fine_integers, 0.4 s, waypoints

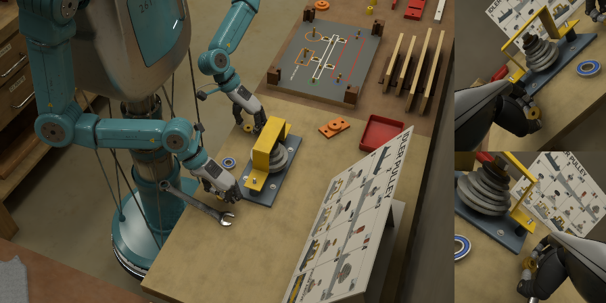R 375 -227 875, 0 0 -100, 99 -14 0, 14, tips 17 26 107, 18 66 108, 7 45 63. L 340 37 875, 0 0 -100, -100 0 0, 21, tips 15 -29 124, 24 -66 125, 6 -65 124. Base. Camera 730 -896 1899, -30 60 -74, 91 40 -4
37545,-22663,87478,23755,20557,-41,1409,1697,2597,10702,1764,6559,10785,653,4452,6299,33961,3658,87498,22187,-22230,-7,2131,1501,-2935,12437,2374,-6646,12494,626,-6485,12424,0,0,0

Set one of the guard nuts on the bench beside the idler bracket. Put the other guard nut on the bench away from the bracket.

37434,-23814,88843,24237,20075,265,0,1704,2985,10519,1860,5959,10547,655,4458,6295,33958,3653,87490,22188,-22231,-8,633,1816,-4859,11830,2147,-5255,12021,619,-5924,12215,-10,5,1
